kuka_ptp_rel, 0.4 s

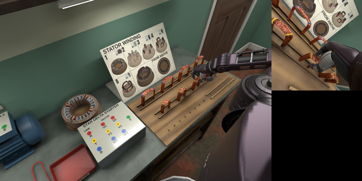R joints 88 125 -121 113 44 -29 37, 212 -544 72, -5 -13 -99, 92 -40 0, 16, tips 13 19 104, 13 59 105, 5 36 62, -8 34 55, -18 33 50. Torso joints 685. Base. Camera 196 145 674, 34 -58 -74, -88 -47 -4

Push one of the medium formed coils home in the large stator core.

GRIP(6.6)
SET_thumb({thumb_x 0.1, thumb_y 2.3, thumb_z 0.0})
SET_index({index_x 0.1, index_y -5.0, index_z 0.1})
